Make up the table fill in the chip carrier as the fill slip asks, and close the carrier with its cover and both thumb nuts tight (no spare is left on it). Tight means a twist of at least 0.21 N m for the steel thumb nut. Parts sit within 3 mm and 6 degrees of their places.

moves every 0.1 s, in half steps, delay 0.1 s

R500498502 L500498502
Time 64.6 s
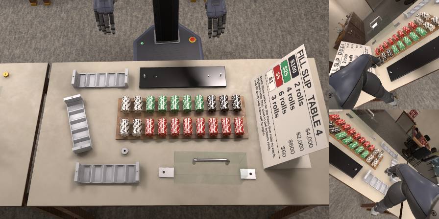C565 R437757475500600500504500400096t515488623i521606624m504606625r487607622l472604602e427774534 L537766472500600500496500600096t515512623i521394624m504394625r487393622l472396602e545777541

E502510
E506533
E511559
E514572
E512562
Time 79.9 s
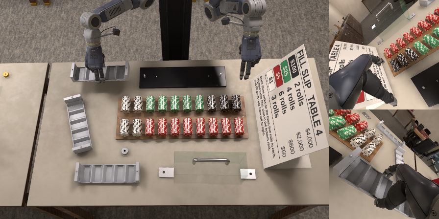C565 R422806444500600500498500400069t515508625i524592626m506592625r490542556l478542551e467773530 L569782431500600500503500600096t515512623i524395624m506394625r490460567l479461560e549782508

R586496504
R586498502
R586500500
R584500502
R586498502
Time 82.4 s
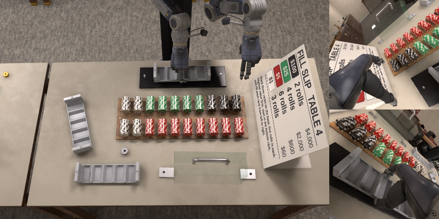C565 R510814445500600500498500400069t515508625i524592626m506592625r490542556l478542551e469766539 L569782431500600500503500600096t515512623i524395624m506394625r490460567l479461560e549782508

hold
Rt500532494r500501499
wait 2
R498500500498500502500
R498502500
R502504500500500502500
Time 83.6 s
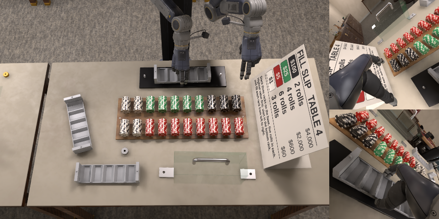C565 R510816444497600500498500400069t514508624i524592626m506592625r490543555l478542551e470767537 L569782431500600500503500600096t515512623i524395624m506394625r490460567l479461560e549782508

hold
hold
hold
hold
R500500502
R500502502
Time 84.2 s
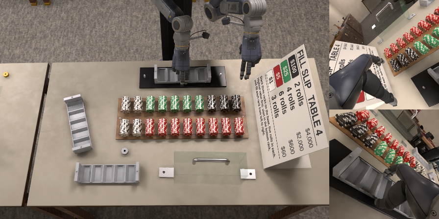C565 R510817444496600500498500400069t514508624i524592626m506592625r490543555l478542551e470767537 L569782431500600500503500600096t515512623i524395624m506394625r490460567l479461560e549782508

R498502502
hold
R500500502
R500502500
R498502500
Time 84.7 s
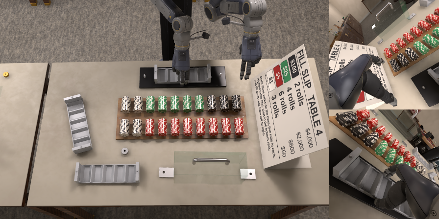C565 R510818444496600500498500400069t515508624i524592626m506592625r490543555l478542551e470767537 L569782431500600500503500600096t515512623i524395624m506394625r490460567l479461560e549782508

R498502502
hold
R498502502
hold
R498504502
hold
R498498500
hold
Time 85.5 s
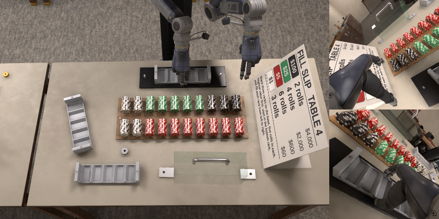C565 R510818444496600500498500400069t515508624i524592626m506592625r490543555l478542551e470767537 L569782431500600500503500600096t515512623i524395624m506394625r490460567l479461560e549782508

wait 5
R498502502
R498506502
R498508502
hold
R498508502
hold
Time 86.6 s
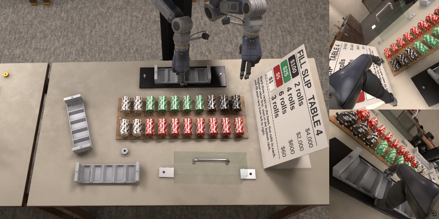C565 R510818444497600499498499400070t515507624i524592625m506592625r490543555l478542551e470767537 L569782431500600500503500600096t515512623i524395624m506394625r490460567l479461560e549782508

hold
R498510502
hold
R498508502
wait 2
Rt501520498i499492500m500489499
R498504502t500503500i500499500m500498500
Rt500499500i500501500m500501500
Rt500497500i500502500m500502500
Rt500497500i500503500m500503500
Rt500493499i500506500m500506500r500499501l500499501
Rt500484499i500510499m500513500r500499502l501498504
Rt501484499i500507500m500514500r500499505l500499503
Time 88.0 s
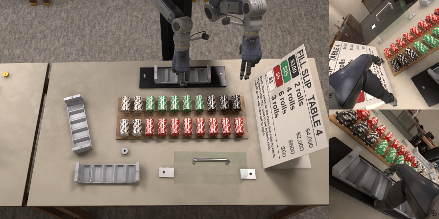C565 R510818444496600500498500400080t515502624i524598625m506596625r490542556l478542551e469767537 L569782431500600500503500600096t515512623i524395624m506394625r490460567l479461560e549782508

Rt501493500i500501500m500513500r500499504l501498506
Rt500502501i500497501r500499507l500499503
Rm500496500r500499505l500500503
Ri500498500m500491500r500499505l500500502
R498492502r500500502l501499502 L498500500t500492501i500508501m500508500
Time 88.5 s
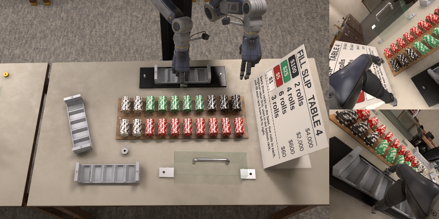C565 R510819444496600500498500400096t515492624i524601625m506607625r490540564l478540557e469768537 L569782431500600500503500600096t515512623i524395624m506394625r490460567l479461560e549782508

R498480502t500508502i500496501m500497501 L496502498t500489501m500511500
R500462500500500498500t500519503i500491502m500494501r500500497l501500498 L494504492t500492501i500507501m500505500
R498444500t500499500i500501500m500499500r500500501l500500501e500502498 L492506488t500498500i500501500
R492430498500500496500r500500501e496506492 L490508484t500493501i500504500m500503500r500499499l500499499
R482422494500502496500l500500502e502508488 L486510482t500499500i500502500m500503500
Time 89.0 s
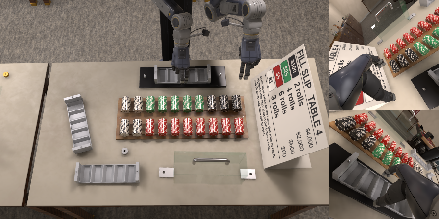C565 R510809444498600500498499400081t515501626i524596626m506599626r490540565l479539558e470768537 L568783429500600500503500600086t515503624i524403626m506401625r490460567l479461560e550782507

R460436485500510498500e504510486 L486512482t500494501i500502500
R435464474500516498500e498516480 L488512482t500502500i500499500
R419484466500518498500e481524470 L486510482
R415492464500520500500e477526467 L484510480t500503499
R415494464500520500500e489518472 L486510480
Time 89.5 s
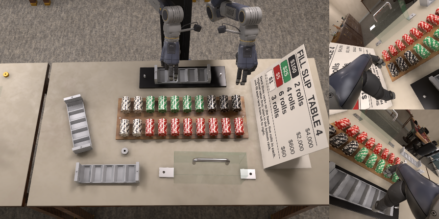C565 R495797438500600499485499401092t515493625i524600626m506600625r490540566l479539560e467773531 L564786424500600500502500600081t515500625i524405626m506404625r490459566l479460559e552783507

R415494466500520500500e493516472 L486512482
R417494468500520500500e495516470 L488512482
R415492466500520502500e501516466 L488512482
R415492464500522502500 L488510482
R415494464500522500500 L488510482
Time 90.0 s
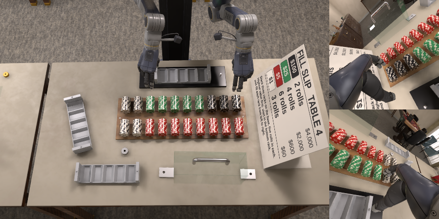C565 R471795428500600500467500406092t515493625i524600626m506600625r490540566l479539560e466777522 L561790418500600500503500600082t515501624i524405626m506404625r490459566l479460559e553783505

R415494466500520500500 L488510482
R415494466500520500500 L488510482
R415494466500520500500 L486510482
R417494464498520500500 L486512482
R417496462498522502500 L488512482
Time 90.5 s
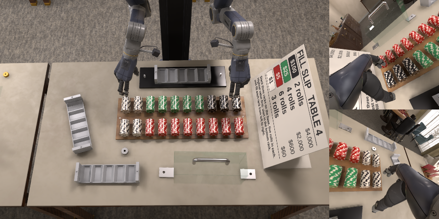C565 R448794418500600500449500414092t515493625i524600626m506600625r490540566l479539560e459783507 L557793413500600500503500600082t515501624i524405626m506404625r490459566l479460559e554784502

R417498462500526502500 L488512484500498500500
R421500460500528500500 L488512486
R425502458500530500500 L488516486
R425502458500532500500 L492520488
R427504458498532500500 L494522490
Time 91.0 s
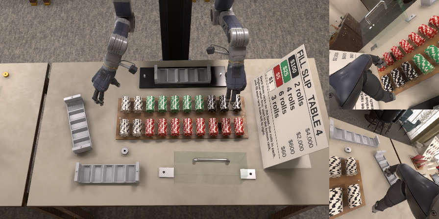C565 R426794407500600501428500430092t515493625i524600626m506600625r490540566l479539560e439784490 L554797408500600500502500600082t515501624i524405626m506404625r490459566l479460559e554784501

R427504460498534500500 L496524494
R427504460500534502500e443480449 L496524496498500500500
R427504460500532502500 L498524498
R425504460498532500500 L500524500
R433504462498530500500 L500524502
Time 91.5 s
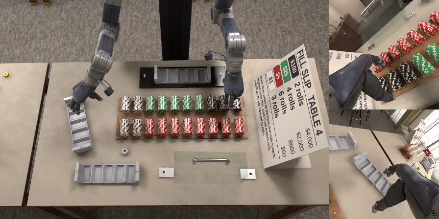C565 R405796395500600501410500456092t515493625i524600626m506600625r490540566l479539560e425778476 L553804406500600500502500600082t515501624i524405626m506404625r490459566l479460559e554783503

R445502467500524500500 L500520502
R459500477500518500500 L500514502
R474498487498512502500 L500508502
R488498494498506502500 L502504502
R496498500
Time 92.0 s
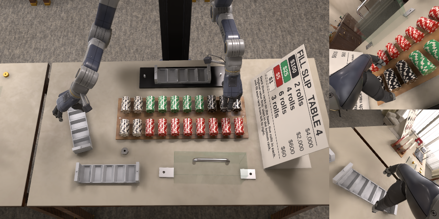C565 R393797388500600500404500473092t515493625i524600626m506600625r490540566l479539560e421774469 L553808406500600500502500600082t515501624i524405626m506404625r490459566l479460559e554783505

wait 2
L500498502
hold
R502500504
R504500504
hold
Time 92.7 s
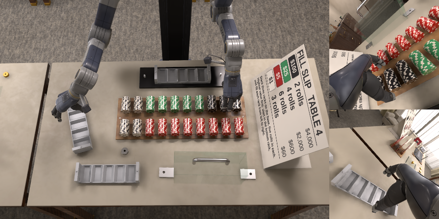C565 R393797388500600500404500474092t515493625i524600626m506600625r490540566l479539560e421774469 L553808406500600500502500600082t515501624i524405626m506404625r490459566l479460559e554783505

hold
hold
L502506502
L502512502
L502522502
L502528502
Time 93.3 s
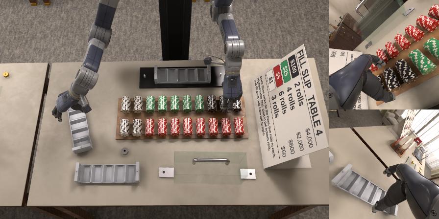C565 R393797388500600500404500474092t515493625i524600626m506600625r490540566l479539560e421774469 L553811406500600500502500600082t515501624i524405626m506404625r490459566l479460559e554783506

L502528502
L502524502
L500516502
L500510502
L500504502
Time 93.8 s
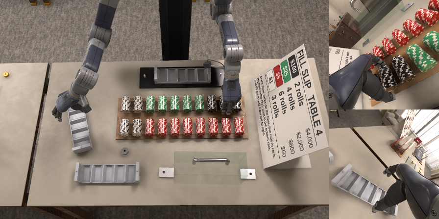C565 R393797388500600500404500474092t515493625i524600626m506600625r490540566l479539560e421774469 L553817406500600500502500600082t515501624i524405626m506404625r490459566l479460559e554782508

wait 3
L502500502
Lt500494500i500504500m500505500
hold
Lt500494500i500504500m500505500
Lt500494500i500504500m500505500
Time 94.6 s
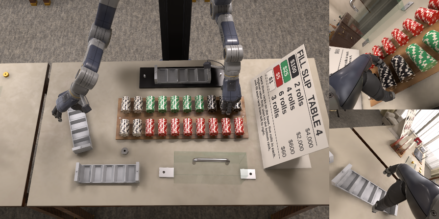C565 R393797388500600500404500474092t515493625i524600626m506600625r490540566l479539560e421774469 L553817406500600500502500600073t515496624i524408626m506409625r490459566l479460559e554782508

Lt500494500i500504500m500505500
Lt500495500i500504500m500505500
Lt500495500i500504500m501500500
Lt500500501i500504500
Lt500495500i500501500m500503500
Lt500486499i499505500m500507499r500500498l500500498
Lt501477497i499510500m500511498r500500497
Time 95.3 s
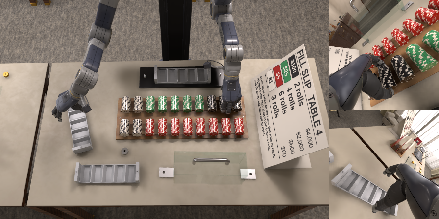C565 R393797388500600500404500474092t515493625i524600626m506600625r490540566l479539560e421774469 L553817406500600500502500600063t515491625i524413625m506413625r490459566l479460559e554782508

Lt501476497i499511500m500512498l500500497
Lt502476496i499513499m500513498r500500497
Lr500500497l501499498
Ll501499498
Lr500500497l500499498
R500498502 L500496504
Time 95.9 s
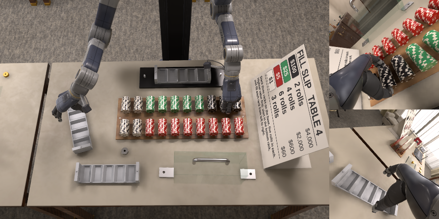C565 R393797388500600500404500474092t515493625i524600626m506600625r490540566l479539560e421774469 L553817406500600500502500600061t515489624i524414625m507414625r491460560l479459554e554782508

Lr499499497l500500498
L502498502
Ll500499498
L502496500
L500488502t501476496r500499499
L500480502
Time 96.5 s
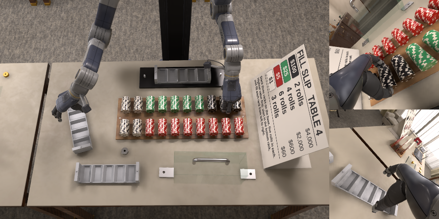C565 R393797388500600500404500474092t515493625i524600626m506600625r490540566l479539560e421774469 L553817406500600500502500600061t515489624i524414625m507414625r490459557l478458552e554782508

L500468502
L500458502r500499499
L500444504
L496436508
L485444528
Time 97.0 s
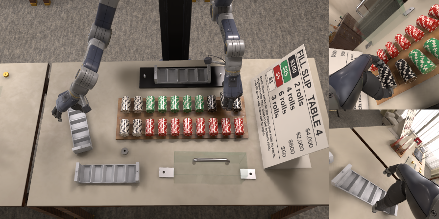C565 R393797388500600500404500474092t515493625i524600626m506600625r490540566l479539560e421774469 L553805406500600499502501600060t515489624i524414625m507414625r490457556l478458551e554783504

L473462551
L468480563
L464490567
L464494569
L464496569502500502500
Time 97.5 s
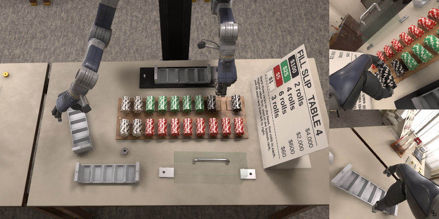C565 R393797388500600500404500474092t515493625i524600626m506600625r490540566l479539560e421774469 L545798421500600499502501600060t515489624i523414625m507414625r490457556l478458551e557779519

L464498569
L464498567500500500500
L464502567
L466510565
L477530547
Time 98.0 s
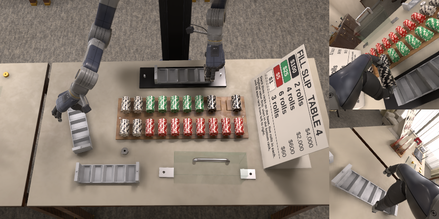C565 R393797388500600500404500474092t515493625i524600626m506600625r490540566l479539560e421774469 L535799439500600500501500600060t515489624i523414625m507414625r490457556l478458551e563767538

L489546524
L496546510
L500538502
L502526502
L502514502
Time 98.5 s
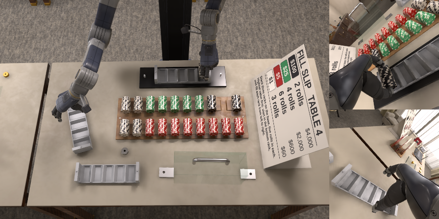C565 R393797387500600500404500474092t515493625i524600626m506600625r490540566l479539560e421774469 L532809444500600500501500600060t515489624i523414625m507414625r490457556l478458551e564763542

L500504504
hold
hold
hold
L502500500
L502502502
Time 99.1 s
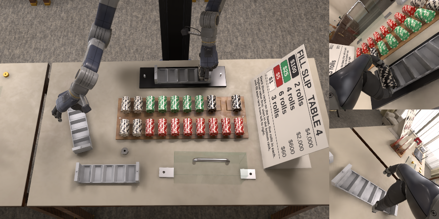C565 R393797388500600500404500474092t515493625i524600626m506600625r490540566l479539560e421774469 L532811444500600500501500600060t515489624i523414625m507414625r490457556l478458551e564763542

L500504502
L500504502
L500502502
L502502502
L502504502
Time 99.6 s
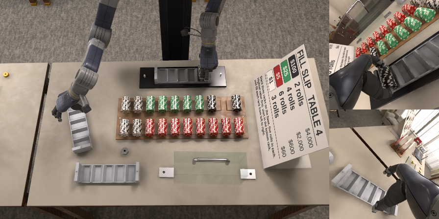C565 R393797388500600500404500474092t515493625i524600626m506600625r490540566l479539560e421774469 L532812444500600500501500600060t515489624i523414625m507414625r490457556l478458551e564763542

L500504502
L500504502
hold
L502502502
L502504502
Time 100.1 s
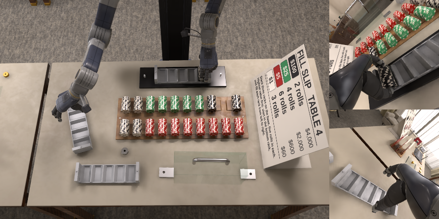C565 R393797388500600500404500474092t515493625i524600626m506600625r490540566l479539560e421774469 L532813444500600500502500600060t515489624i523414625m507414625r490457556l478458551e564763542

L500504502
L500504502
L500504500
hold
L502502502i500511500
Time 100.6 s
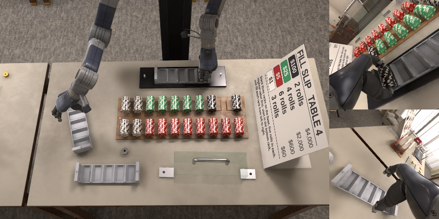C565 R393797388500600500404500474092t515493625i524600626m506600625r490540566l479539560e421774469 L532815444500600500501500600060t515489624i524414625m507414625r490457556l478458551e564763542

hold
L500498502
hold
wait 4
L502500502t501480498i499510500m499511499
Lt500491500i500504500m500504500
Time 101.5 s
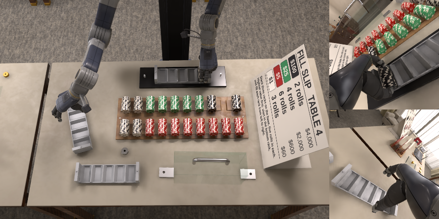C565 R393797388500600500404500474092t515493625i524600626m506600625r490540566l479539560e421774469 L532815444500600500501500600061t515489624i524414625m507414625r490457556l478458551e564763542

Lt500501500i500499500m500499500
Lt500502500i500498500m500498500
Lt500503500i500497500m500497500
Lt500503500i500496500m500496500
Lt500512500i500490500m500491500r500500503l500502502
Lt500510500i500494500m500494500r500501504l500501503
Lt500507500i500498500m500497500r500502507l501502506
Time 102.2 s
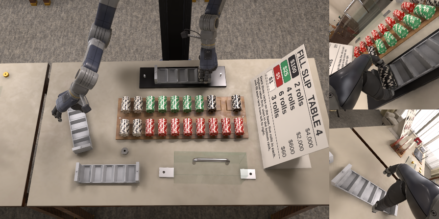C565 R393797388500600500404500474092t515493625i524600626m506600625r490540566l479539560e421774469 L532815444500600500502500600078t515498625i524405626m507405625r490458557l478459552e564763542

hold
Lr500500503l500500503
Lr500500502l500500502
Lt500499500r500500502l500500502
hold
Lr500500502
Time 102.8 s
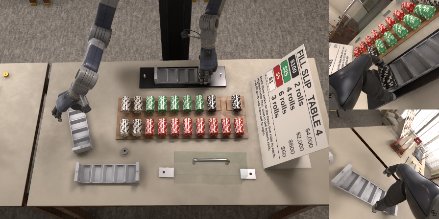C565 R393797388500600500404500474092t515493625i524600626m506600625r490540566l479539560e421774469 L532815444500600500502500600082t515501625i524405626m507404625r490459565l479461559e564763542

hold
L502492502
L502484502
L500474504
L502464502
L504454494
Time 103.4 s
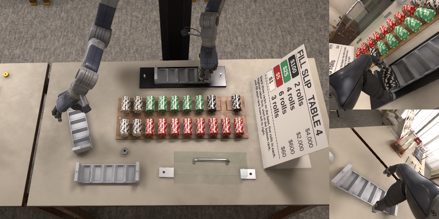C565 R393797388500600500404500474092t515493625i524600626m506600625r490540566l479539560e421774469 L532809444500600500501500600082t515501625i524405626m507404625r490459566l479461559e564763542

L504448484
L509462462
L514486436
L518500424
L518502424
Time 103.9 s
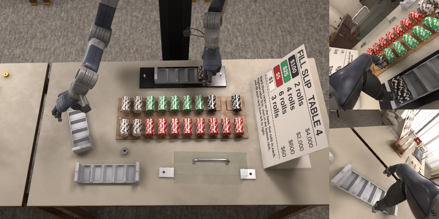C565 R393797388500600500404500474092t515493625i524600626m506600625r490540566l479539560e421774469 L535802431500600500502500600082t515501625i524405626m507404625r490459566l479461559e560775527

L518502424
L516504424
L516512426
L516522432
L513536452
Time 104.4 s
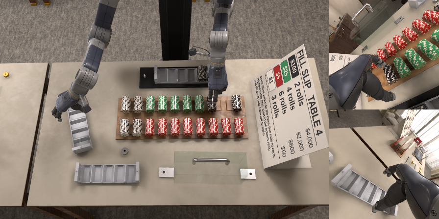C565 R393797388500600500404500474092t515493625i524600626m506600625r490540566l479539560e421774469 L539805410500600501502499600082t515501625i524405626m507404625r490459566l479461559e556783506

L507546476
L502546494
L502538502
L502526504
L502516502
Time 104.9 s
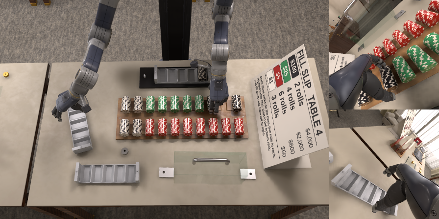C565 R393797388500600500404500474092t515493625i524600626m506600625r490540566l479539560e421774469 L540816406500600500502500600082t515501625i524405626m507404625r490459566l479461559e556783507

L500508502
hold
hold
Lt500498500i500502500m499502500
Lt500495500i500504500m499505500
hold
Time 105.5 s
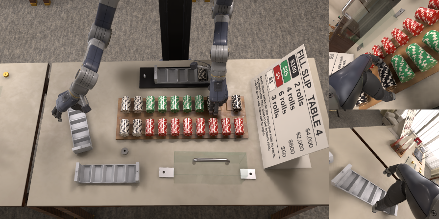C565 R393797388500600500404500474092t515493625i524600626m506600625r490540566l479539560e421774469 L540817406500600500501500600078t515499625i524407626m506406625r490459566l479461559e556783507

Lt500496500i500504500m500505500
Lt500496500i500504500m500505500
Lt500496500i500504500m500505500
Lt500496500i500504500m500505500
Lt500496500i500504500m501500500
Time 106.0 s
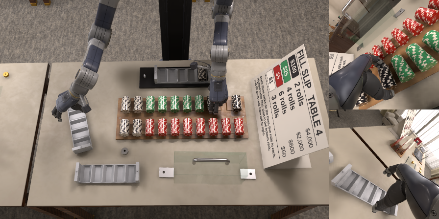C565 R393797388500600500404500474092t515493625i524600626m506600625r490540566l479539560e421774469 L540817406500600500501500600065t515493625i524413626m506413626r490459566l479461559e556783507

Lt500496500i500504500m500499500
Lt500498500i500501500m500502500
Lt500489500i499505500m500507499r500500498l500500499
Lt501481498i499509499m500511498r500500497l500500497
Lt501477497i499512499m500512498l501500497
Lr500500497
Lt501476497i499513499m500513498r500500497l501499498
Ll500500498
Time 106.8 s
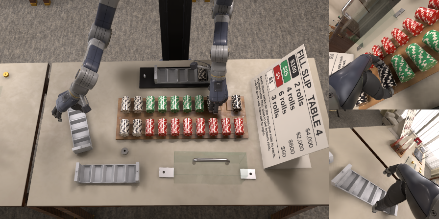C565 R393797388500600500404500474092t515493625i524600626m506600625r490540566l479539560e421774469 L540817406500600500502500600061t515490624i524415625m506415625r490459563l479460556e556783507

Lr500500497l500500498
L502498502l500500498
L502492502
L502484502r500499497l500499498
L502472502
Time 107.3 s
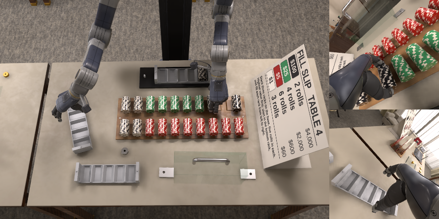C565 R393797388500600500404500474092t515493625i524600626m506600625r490540566l479539560e421774469 L540816406500600500501500600061t515491625i524415625m507415625r490459559l479460553e556783507

L502460502
L500448502r499499498l500499499
L498440504
L490442520
L481450540
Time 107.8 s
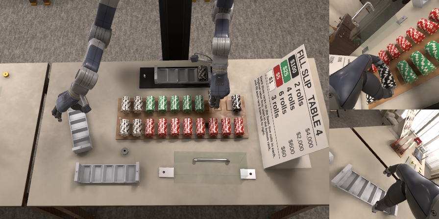C565 R393797388500600500404500474092t515493625i524600626m506600625r490540566l479539560e421774469 L539803408500600500501500600061t515491625i524415625m507415625r490458556l478458551e556783503

L471470559
L466488569
L464496571
L464498571
L466498571
